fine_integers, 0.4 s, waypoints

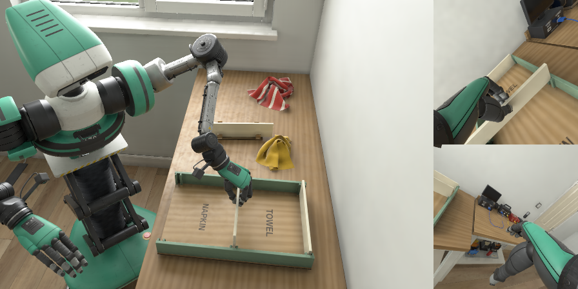R 539 -205 203, 36 15 -92, 85 36 39, 96, tips 15 -12 123, 21 106 124, 4 106 125, -13 107 122, -28 104 102. L 575 288 110, 6 1 -100, -82 -57 -6, 1, tips 16 -38 124, 21 -56 127, 4 -53 125, -13 -49 121, -28 -50 109. Base. Camera 1125 -187 975, -61 44 -66, 58 82 0
53941,-20547,20261,15922,24032,4872,9600,1503,-1203,12307,2109,10572,12421,396,10628,12528,-1254,10679,12159,-2816,10444,10218,57466,28846,10990,-27529,14346,-833,103,1616,-3847,12430,2084,-5598,12658,402,-5303,12513,-1259,-4923,12148,-2775,-5032,10896,0,0,0

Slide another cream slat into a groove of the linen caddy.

53918,-20554,20277,15920,24030,4874,9600,1493,-1193,12310,2112,10562,12425,394,10616,12531,-1256,10666,12164,-2816,10434,10224,57432,28913,10497,-27530,14346,-869,45,1551,-7650,10331,1892,-2821,11264,465,-4414,12075,-1118,-4411,11923,-2773,-5026,10896,-16,12,1
